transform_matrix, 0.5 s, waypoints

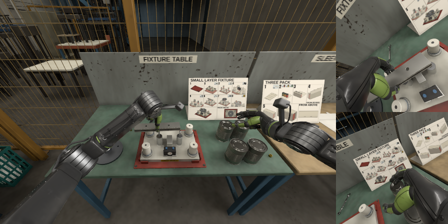R 517 -307 236, 55 61 -57, 74 -67 0, 63, tips 15 8 124, 24 86 125, 7 86 125, -10 40 66, -21 39 60. L 546 49 173, -3 2 -100, -100 -5 2, 34, tips 16 -23 124, 24 -72 125, 6 -72 125, -10 -42 56, -22 -42 51. Base. Camera 111 -2 583, 80 0 -60, 0 -100 0
right matrix: 0.381 0.742 0.552 0.517 0.425 -0.670 0.608 -0.307 0.821 0.003 -0.571 0.236; gripper: 0.063; thumb: 0.015 0.008 0.124; index: 0.024 0.086 0.125; middle: 0.007 0.086 0.125; ring: -0.010 0.040 0.066; little: -0.021 0.039 0.060
left matrix: 0.047 -0.999 -0.026 0.546 -0.999 -0.047 0.018 0.049 -0.020 0.025 -1.000 0.173; gripper: 0.034; thumb: 0.016 -0.023 0.124; index: 0.024 -0.072 0.125; middle: 0.006 -0.072 0.125; ring: -0.010 -0.042 0.056; little: -0.022 -0.042 0.051
base: 0.000 0.000 0.000

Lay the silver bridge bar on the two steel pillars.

right matrix: 0.378 0.745 0.550 0.517 0.428 -0.667 0.610 -0.306 0.821 0.004 -0.571 0.236; index: 0.024 0.085 0.125; middle: 0.006 0.086 0.125; little: -0.021 0.039 0.059
left matrix: 0.004 -1.000 -0.021 0.557 -1.000 -0.004 0.025 -0.013 -0.025 0.021 -0.999 0.160; gripper: 0.019; thumb: 0.020 -0.062 0.108; index: 0.022 -0.051 0.119; middle: 0.005 -0.050 0.117; ring: -0.011 -0.042 0.056; little: -0.021 -0.041 0.052
